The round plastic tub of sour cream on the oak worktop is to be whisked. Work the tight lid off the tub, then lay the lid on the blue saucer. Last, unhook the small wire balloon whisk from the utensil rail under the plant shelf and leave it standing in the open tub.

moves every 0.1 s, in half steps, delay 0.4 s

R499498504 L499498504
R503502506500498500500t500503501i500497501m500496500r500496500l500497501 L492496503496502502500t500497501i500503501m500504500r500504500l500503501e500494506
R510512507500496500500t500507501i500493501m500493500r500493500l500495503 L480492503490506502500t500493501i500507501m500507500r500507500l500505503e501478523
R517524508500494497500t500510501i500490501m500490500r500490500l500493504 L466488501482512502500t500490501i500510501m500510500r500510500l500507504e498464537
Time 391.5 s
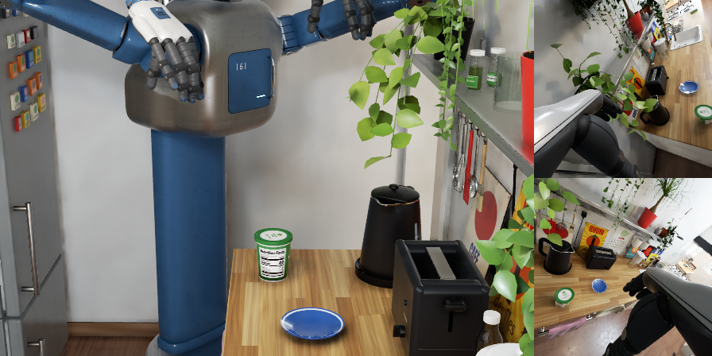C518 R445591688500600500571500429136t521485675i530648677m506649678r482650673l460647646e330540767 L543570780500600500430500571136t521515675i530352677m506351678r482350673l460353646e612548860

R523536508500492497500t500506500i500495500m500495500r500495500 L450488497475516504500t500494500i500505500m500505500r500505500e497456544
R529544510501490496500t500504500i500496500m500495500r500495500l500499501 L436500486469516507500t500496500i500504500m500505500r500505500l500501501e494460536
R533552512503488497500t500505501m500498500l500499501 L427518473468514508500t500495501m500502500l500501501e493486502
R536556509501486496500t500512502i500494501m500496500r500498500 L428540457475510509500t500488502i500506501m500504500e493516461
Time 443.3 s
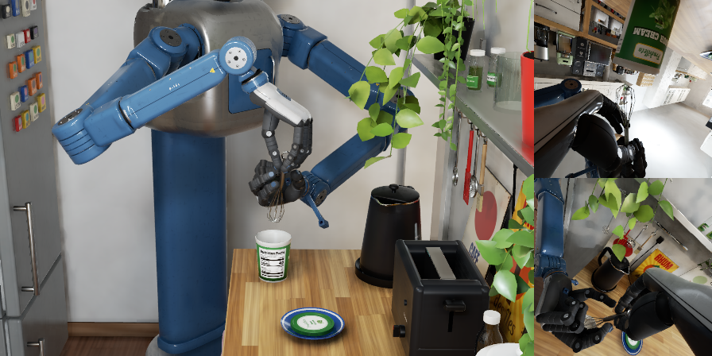C518 R509637694492600497600508496001t521554676i530578678m506576678r483571673l461574655e388624709 L509649698513440421595484528034t521461676i534406678m509405678r486443593l469444584e596637835

R496498502497500500500 L484490581e521512536
R490498496493500499500 L486500591e523516543
R481498491487502496500 L491506582e517516538
R473500485483502495500 L493506562
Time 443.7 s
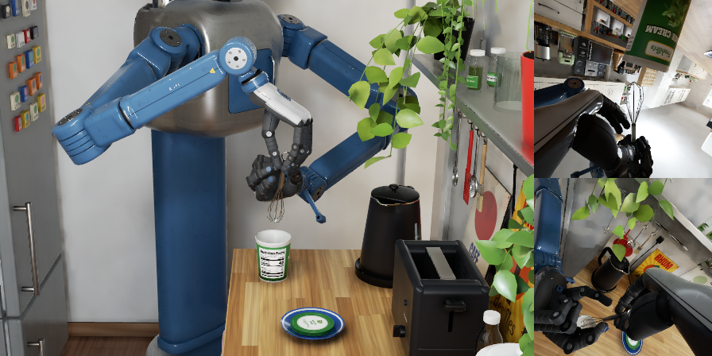C518 R509637694492600497600508496001t521554676i530578678m506576678r483571673l461574655e388624709 L507646703513440421595484528034t521461676i534406678m509405678r486443594l470444585e598637838

R473502485483500495500 L495502537
R480500489486500495500
R489500495491502497500 L500498503
hold
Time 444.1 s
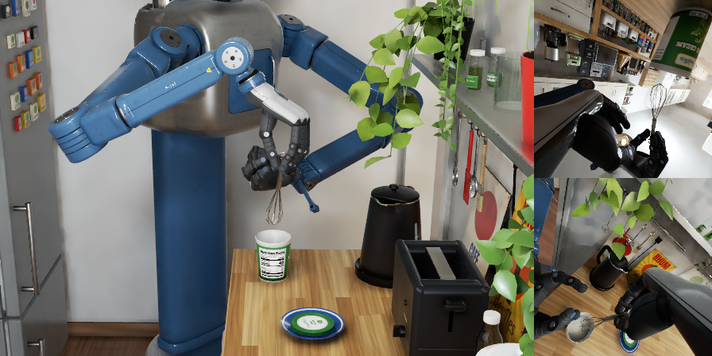C518 R507637692493599492600506495001t521554676i530578678m506576678r483571673l461574655e384623710 L504646721513441420595484528034t521461676i534406678m509405678r486443594l470444585e604640848

hold
hold
hold
hold
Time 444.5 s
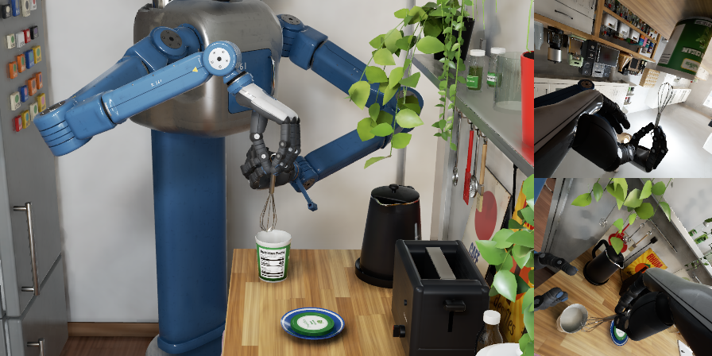C518 R502638688497598482600502494001t521554676i530578678m506576678r483571673l461574655e376620713 L503647725513440421595484528034t521461676i534406678m509405678r486443594l470444585e605641850

hold
R497496503
L499498504
hold
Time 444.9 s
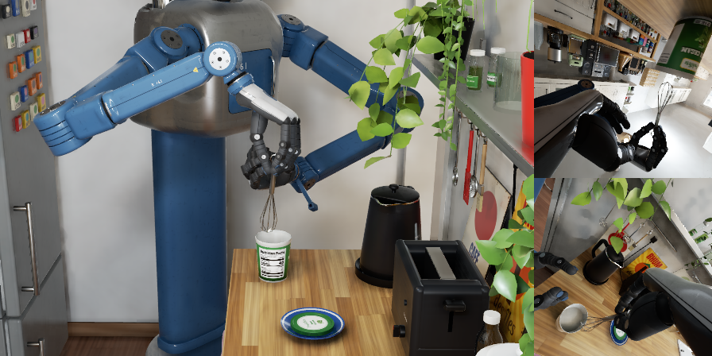C518 R503638688496598482600503494001t521554676i530578678m506576678r483571673l461574655e376620713 L503647725513440421595484528034t521461676i534406678m509405678r486443594l470444585e605641850

hold
L500496503
hold
R499498501503500497500
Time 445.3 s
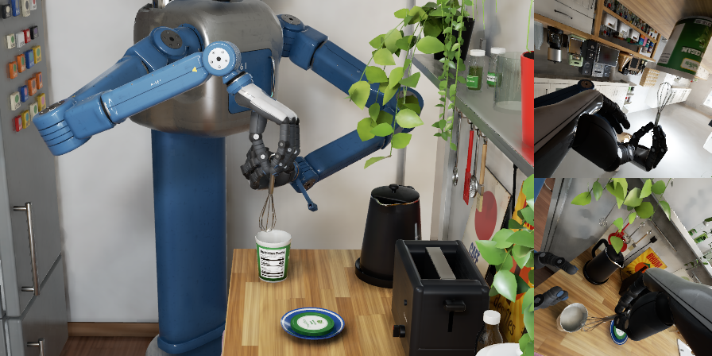C518 R502638688496598482600503494001t521554676i530578678m506576678r483571673l461574655e375620713 L503647725513440421595484528034t521461676i534406678m509405678r486443594l470444585e604641850

R500498500507500496500
R499500499514502494500
R499502499517504491500e490500505
R497504497518504490500t503509497i500492497m500497498
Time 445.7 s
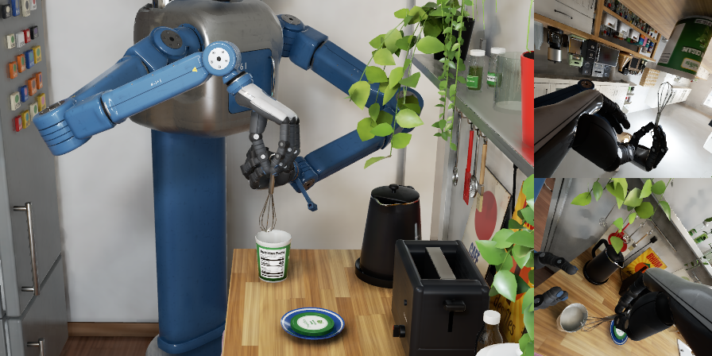C518 R502638688496598482600503494001t521554676i530578678m506576678r483571673l461574655e375620713 L503647725513440421595484528034t521461676i534406678m509405678r486443594l470444585e604641850

R499502499517502491500t503511497i499491497
R499500499512502493500t503513496m500496498
R499500501508502497500i499490497
R500498503504502498500
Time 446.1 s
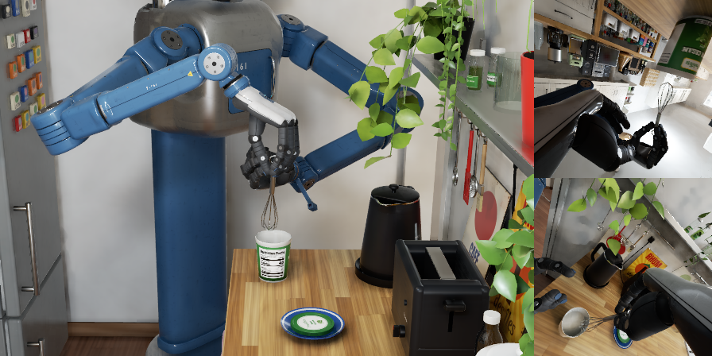C518 R502638688501600491600499493001t521554676i530578678m506576678r483571673l461574655e373620714 L503647725513440421595484528034t521461676i534406678m509405678r486443594l470444585e604641850

Rt502513496l500499500
hold
hold
hold
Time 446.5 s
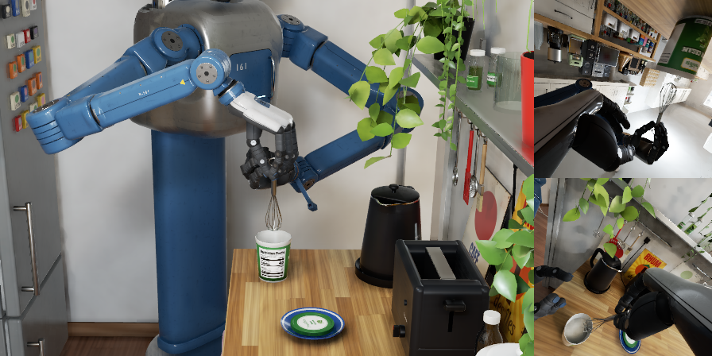C518 R502639688506600501599495491001t522555676i530578679m506575677r483571673l461574655e371620715 L503647725513440421595484528034t521461676i534406678m509405678r486443594l470444585e605641850

hold
hold
R502498504
hold
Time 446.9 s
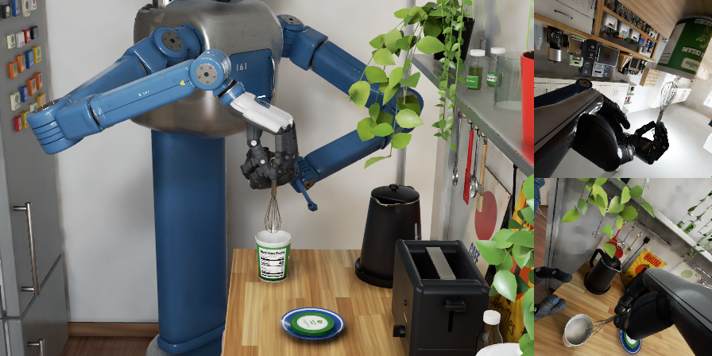C518 R502639688506600502599494490000t522556676i530577679m506575677r483571673l461574655e371620715 L503647725513440421595484528034t521461676i534406678m509405678r486443594l470444585e605641850

hold
hold
R499498504504500498500
R499498504510500498500
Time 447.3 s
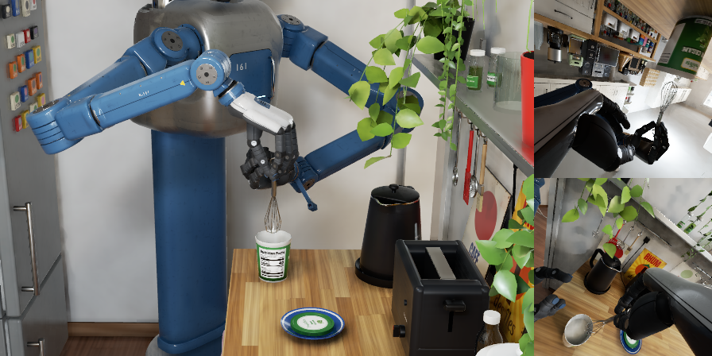C518 R503639688506600502599494490000t522556676i530577679m506575677r483571673l461573655e371620715 L503647725513440421595484528034t521461676i534406678m509405678r486443594l470444585e605641850

R497500503517500499500
R499502504520500499500
R500506503517500499500
R499510504514500500500
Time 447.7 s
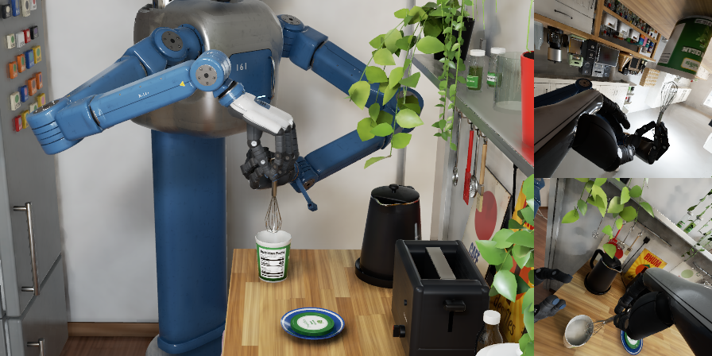C518 R503639688506600504599494490000t522556676i530577679m506575677r483571673l461573655e371620715 L503647725513440421595484528034t521461676i534406678m509405678r486443594l470444585e605641850

R499512504508500500500
R499514504t500512496i499490496
R499508504
R499502504500500500500
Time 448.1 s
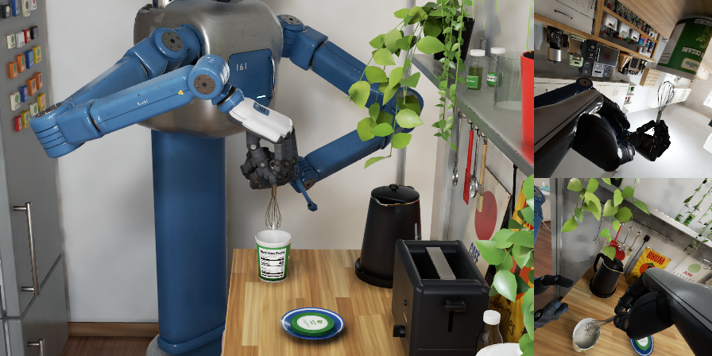C518 R502640688507599515599495490000t522556676i530577679m506575677r483571673l461573655e372622715 L503647725513440421595484528034t521461676i534406678m509405678r486443594l470444585e605641850

Rt501510497i499492497
Rt500508498i499493498m500497499
R500498503
R501504499
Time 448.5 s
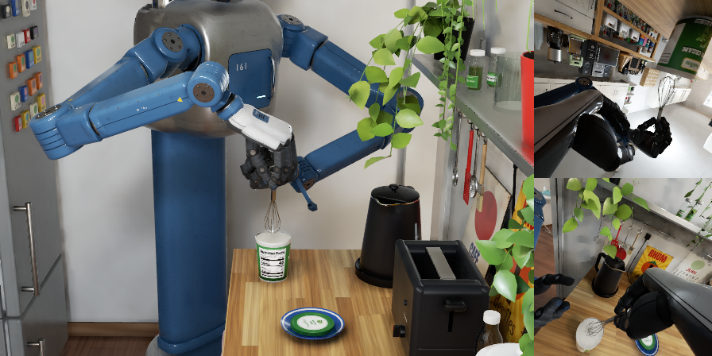C518 R502644689507598519599495490000t522556676i530576678m506575677r483571673l461573655e372623715 L503647725513440421595484528034t521461676i534406678m509405678r486443594l470444585e605641850

R501510493
R501516496
R500520503
R499522504
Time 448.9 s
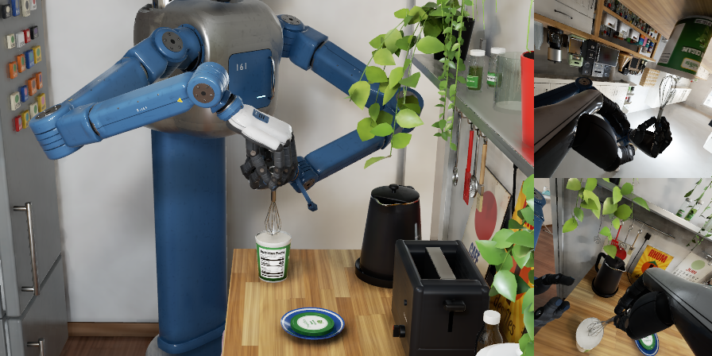C518 R502644689507598519599495490000t522555676i530576679m505575677r483571673l461573655e372623715 L503647725513440421595484528034t521461676i534406678m509405678r486443594l470444585e605641850

R499520504
R499522504
R500522503
R500520503
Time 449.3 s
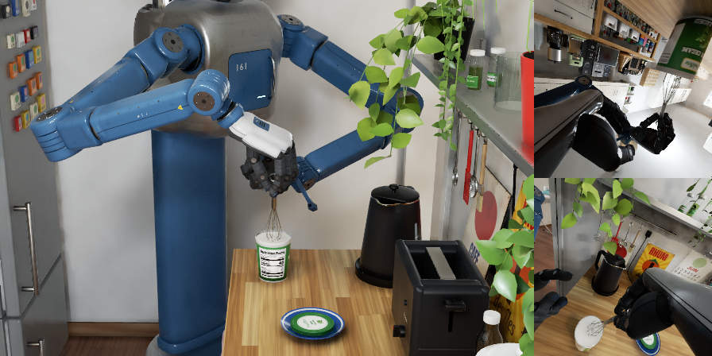C518 R503648687507598520599495490000t521555676i530576679m505575677r483571673l461573655e372625716 L503647725513440421595484528034t521461676i534406678m509405678r486443594l470444585e605641850

R500522503
R499522504
R499520504
R499520504
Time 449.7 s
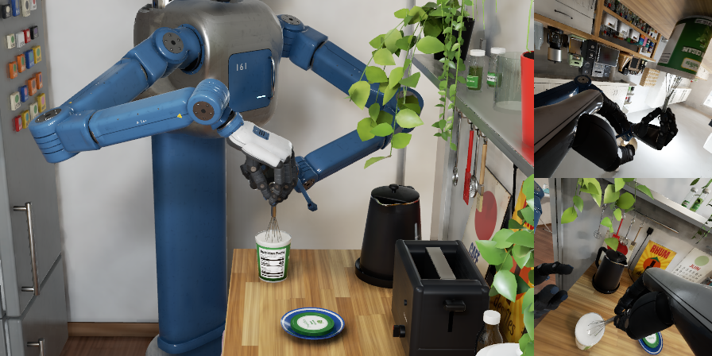C518 R503653687507598520599495490000t521555676i530576679m505575677r483571673l461573655e371626716 L503647725513440421595484528034t521461676i534406678m509405678r486443594l470444585e605641850

R499522504
R500522503
R500520503
R500522503
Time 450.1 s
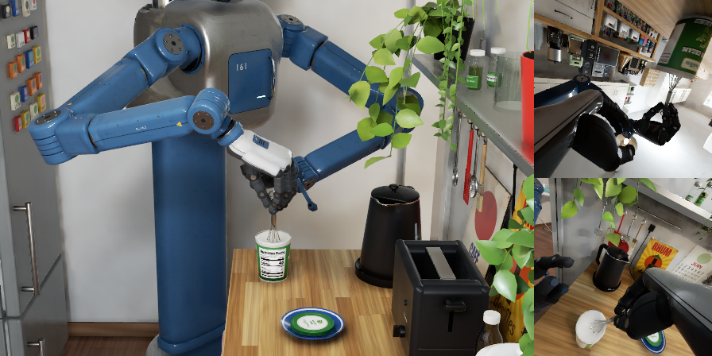C518 R502659687507598519599495490000t521555676i530576679m505575677r483571673l461573655e370627717 L503647725513440421595484528034t521461676i534406678m509405678r486443594l470444585e605641850

R499522504
R499522504
R500520503
R500520503
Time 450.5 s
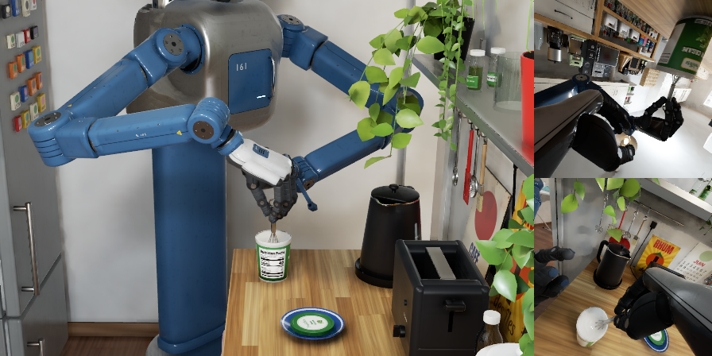C518 R502664687507598520599495490000t521555676i530576679m505575677r483571673l461573655e370629718 L503647725513440421595484528034t521461676i534406678m509405678r486443594l470444585e605641850

R500516503
R499508504
hold
Rt501510497i499492497m501497499
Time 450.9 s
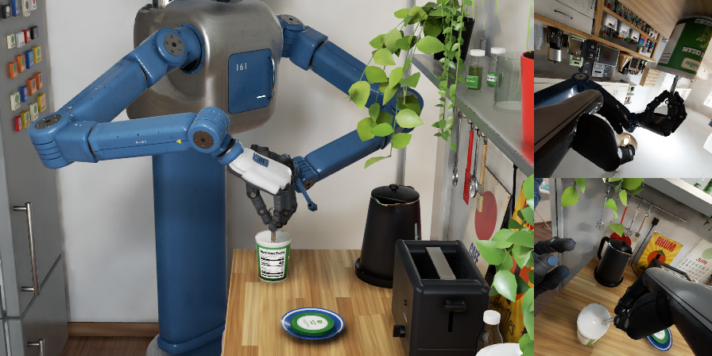C518 R502669687507598520599495490000t521555676i530576679m505575677r483571673l461573655e369630719 L503647725513440421595484528034t521461676i534406678m509405678r486443594l470444585e605641850

Rt501512496
Rt501513495i499491496
hold
Rt501510497i499493497
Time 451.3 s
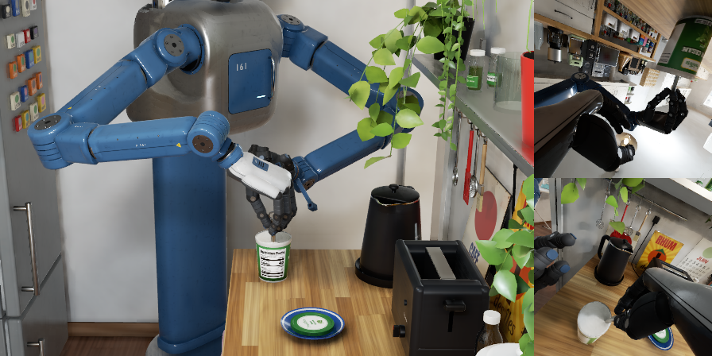C518 R502671687507598519599495489000t521555676i530576679m505575677r483571673l461573655e369631720 L503647725513440421595484528034t521461676i534406678m509405678r486443594l470444585e605641850

Rt500504499i500497499m500499499
Rt500499500i500500501m500500499
Ri500501500m500501500r500501500l500501500
Rt500499500m500501500r500502500l500502500
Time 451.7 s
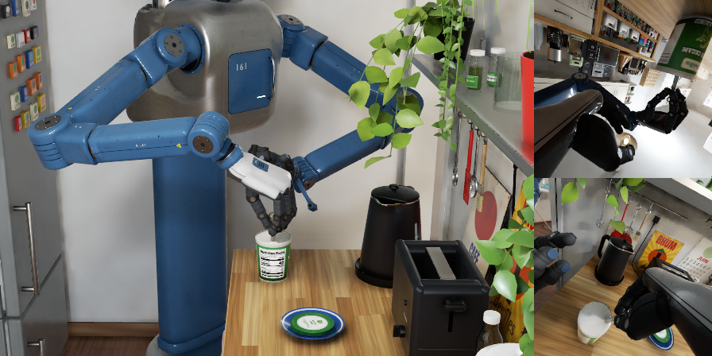C518 R502671687507598519599495489000t521555676i530576678m506576678r483571673l461573655e369631720 L503647725513440421595484528034t521461676i534406678m509405678r486443594l470444585e605641850

R500498503t500499500i500501499m500501500
Rt500497500i500503500m500503500r500503500l500503500
Rt500494500i499508500m500508500r500508500l500508500
Rt500491500i499514500m500511499r500514500l500510500
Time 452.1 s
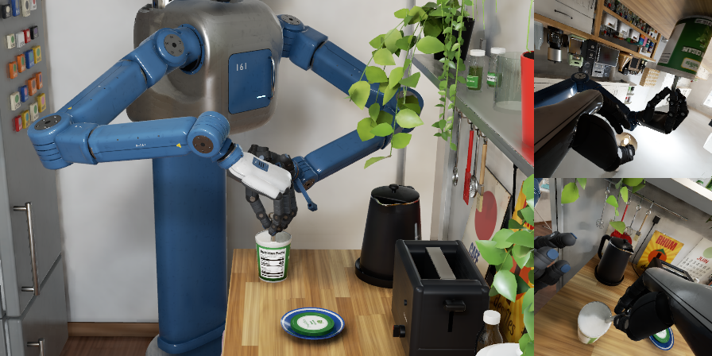C518 R502671688507598519599495490002t521554676i530577679m506577678r483571673l461574655e369631720 L503647725513440421595484528034t521461676i534406678m509405678r486443594l470444585e605641850

Rt500489500m500512500r500510499l501512500
Rt500488501i500510500m500511501r500511500l499515500
Rt500489501i500508500m500510501r500512500l500512500
Rt500494500m500506500r500512501l500511500
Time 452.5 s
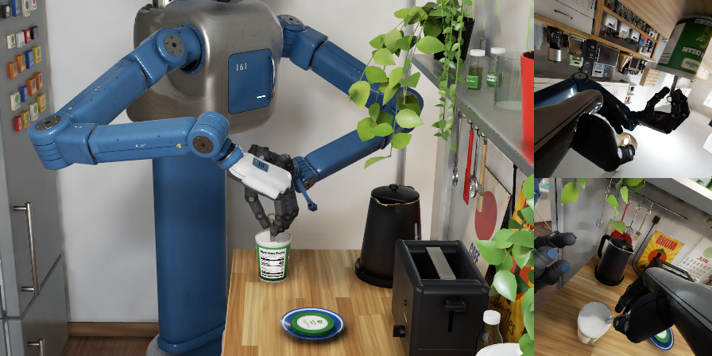C518 R502672687507598520599495490012t521550676i530583678m506583678r483578672l461580655e369631720 L503647725513440421595484528034t521461676i534406678m509405678r486443594l470444585e605641850

Rl500507500
hold
Rr500501500
hold
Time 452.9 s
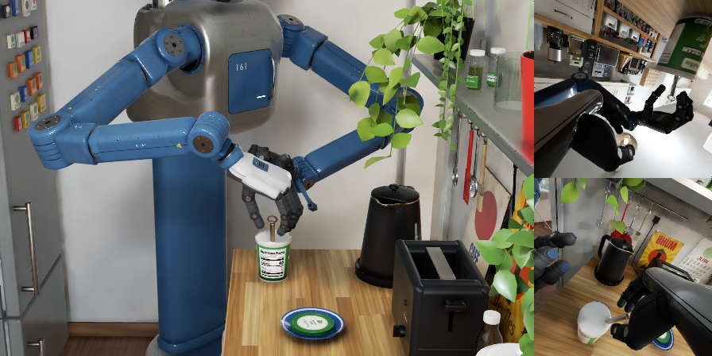C518 R502671687507598519599495490040t521536677i530596678m505597678r483593672l461596655e369631720 L503647725513440421595484528034t521461676i534406678m509405678r486443594l470444585e605641850

hold
hold
hold
R500494503
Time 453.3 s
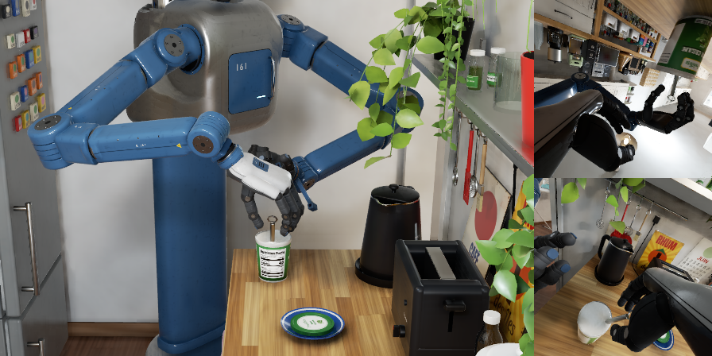C518 R502671687507598519599495490042t521535676i530598678m505598678r483598673l461602655e369631720 L503647725513440421595484528034t521461676i534406678m509405678r486443594l470444585e605641850

R500480497
R500460489
R501446482
R501440476t500498500i500502500m500502500r500502500l500501500
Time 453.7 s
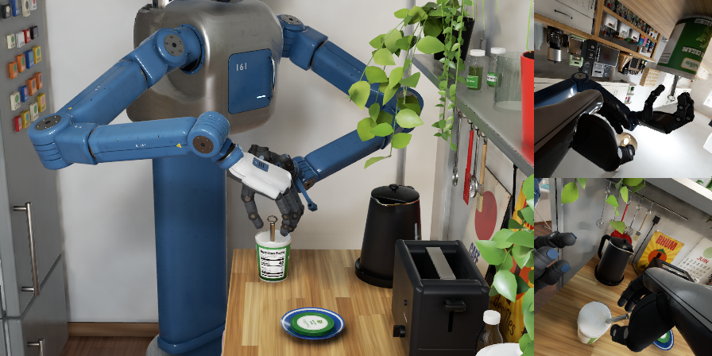C518 R502671687507598519599495490042t521535676i530598678m505598678r483599673l461602655e369631720 L503647725513440421595484528034t521461676i534406678m509405678r486443594l470444585e605641850

R500438465t500495500i500505500m500505500r500506500l500505500
R500438453t500492500i500508500m500508500r500509500l500508500
R501442443t500493500i500507500m500507500l500507500
R499446436
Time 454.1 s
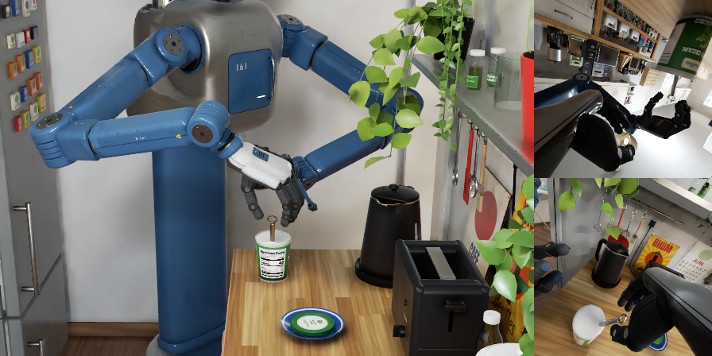C518 R502663684507598519599495490042t521535676i530598678m505598678r483599673l461602655e371630718 L503647725513440421595484528034t521461676i534406678m509405678r486443594l470444585e605641850

R500458448
R499470466
R500484486
hold
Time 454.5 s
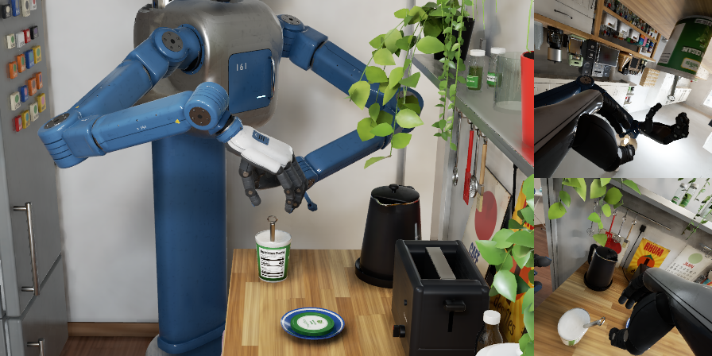C518 R502651672507598520599495490058t521527676i530606678m505606678r482607673l461610655e377628714 L503647725513440421595484528034t521461676i534406678m509405678r486443594l470444585e605641850

hold
hold
hold
hold
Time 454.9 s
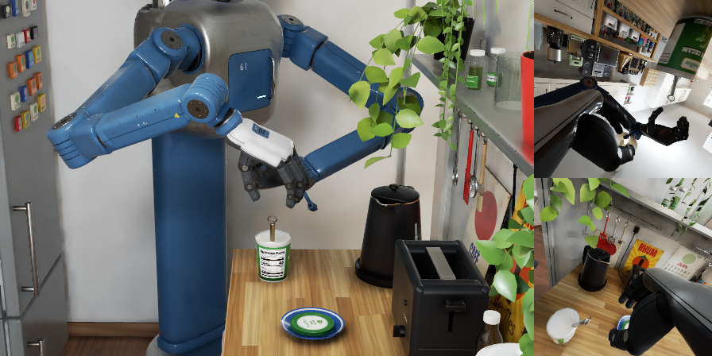C518 R502646665507598520599495490060t521526676i530607678m505607678r482608673l461610655e384627711 L503647725513440421595484528034t521461676i534406678m509405678r486443594l470444585e605641850

hold
hold
hold
hold
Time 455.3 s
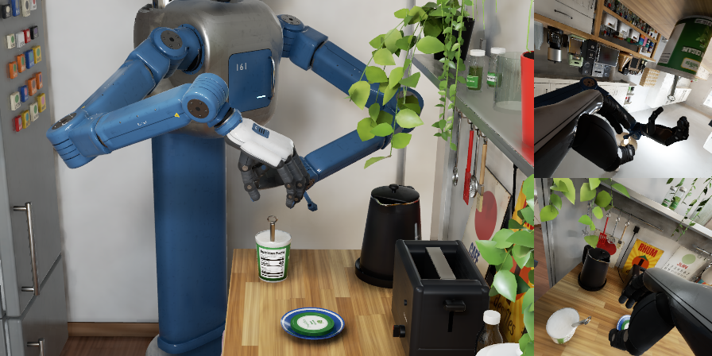C518 R502646665507598519599495490060t521526676i530607678m505607678r482608673l461610655e384627711 L503647725513440421595484528034t521461676i534406678m509405678r486443594l470444585e605641850

hold
hold
hold
hold
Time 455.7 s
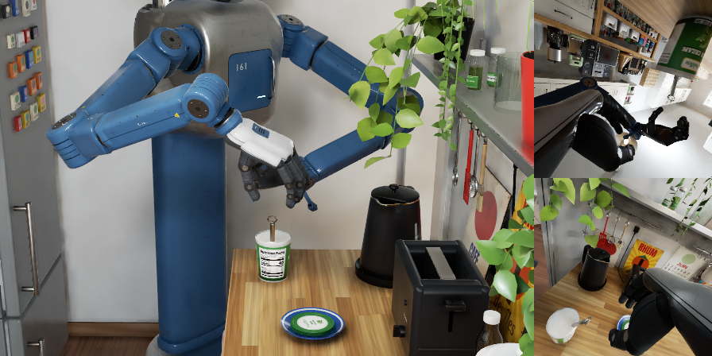C518 R502646665507598519599495490060t521526676i530607678m505607678r482608673l461610655e383627711 L503647725513440421595484528034t521461676i534406678m509405678r486443594l470444585e605641850

hold
hold
hold
hold
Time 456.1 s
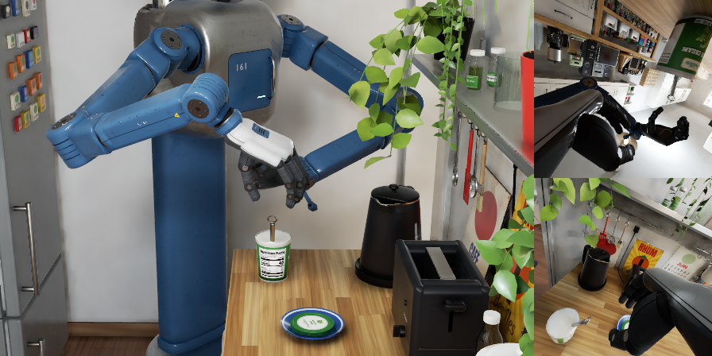C518 R502646665507598519599495490060t521526676i530607678m505607678r482608673l461610655e383627711 L503647725513440421595484528034t521461676i534406678m509405678r486443594l470444585e605641850

hold
hold
hold
hold
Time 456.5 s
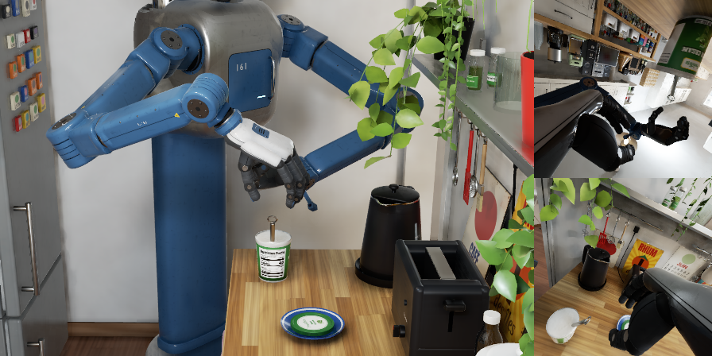C518 R502646665507598519599495490060t521526676i530607678m505607678r482608673l461610655e383627711 L503647725513440421595484528034t521461676i534406678m509405678r486443594l470444585e605641850

done
